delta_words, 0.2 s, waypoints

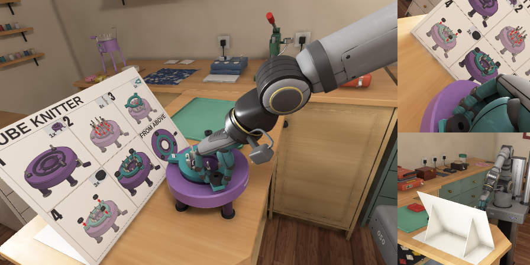R -1 305 328, 0 100 0, -91 0 41, 22, tips 13 21 104, 18 55 106, 4 56 105. Base. Camera 425, -6 52 85, 99 11 0

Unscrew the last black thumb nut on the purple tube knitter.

R right 1 ccw 1 close 17t502520494i499486495m500493497
